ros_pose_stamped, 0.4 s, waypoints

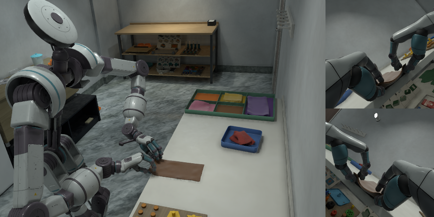R 447 5 28, 65 27 -71, 66 26 71, 10, tips 22 41 153, 30 73 155, 6 71 155. L 457 106 26, 60 -37 -71, -60 37 -71, 9, tips 21 -44 153, 30 -73 155, 6 -72 154. Base. Camera 833 -1206 1024, -21 87 -45, 98 20 -7
right_pose: {position: {x: 0.4473, y: 0.0053, z: 0.0276}, orientation: {x: 0.517, y: 0.766, z: 0.318, w: 0.212}}
right_gripper: {position: 0.0104}
right_thumb: {thumb_x: 0.0216, thumb_y: 0.0412, thumb_z: 0.1533}
right_index: {index_x: 0.0297, index_y: 0.0729, index_z: 0.1547}
right_middle: {middle_x: 0.0058, middle_y: 0.0711, middle_z: 0.1549}
left_pose: {position: {x: 0.4568, y: 0.1065, z: 0.0257}, orientation: {x: -0.449, y: 0.807, z: -0.336, w: 0.186}}
left_gripper: {position: 0.0087}
left_thumb: {thumb_x: 0.0214, thumb_y: -0.0437, thumb_z: 0.1533}
left_index: {index_x: 0.0299, index_y: -0.0731, index_z: 0.1546}
left_middle: {middle_x: 0.0058, middle_y: -0.0724, middle_z: 0.1545}
base: {forward: 0.0000, left: 0.0000, turn_left: 0.000}

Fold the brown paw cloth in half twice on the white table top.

right_pose: {position: {x: 0.4483, y: 0.0053, z: 0.0274}, orientation: {x: 0.517, y: 0.766, z: 0.318, w: 0.212}}
right_gripper: {position: 0.0000}
right_thumb: {thumb_x: 0.0217, thumb_y: 0.0491, thumb_z: 0.1533}
right_index: {index_x: 0.0297, index_y: 0.0646, index_z: 0.1547}
right_middle: {middle_x: 0.0058, middle_y: 0.0614, middle_z: 0.1550}
left_pose: {position: {x: 0.4586, y: 0.1064, z: 0.0256}, orientation: {x: -0.449, y: 0.807, z: -0.336, w: 0.186}}
left_gripper: {position: 0.0000}
left_thumb: {thumb_x: 0.0216, thumb_y: -0.0503, thumb_z: 0.1533}
left_index: {index_x: 0.0299, index_y: -0.0651, index_z: 0.1547}
left_middle: {middle_x: 0.0058, middle_y: -0.0645, middle_z: 0.1545}
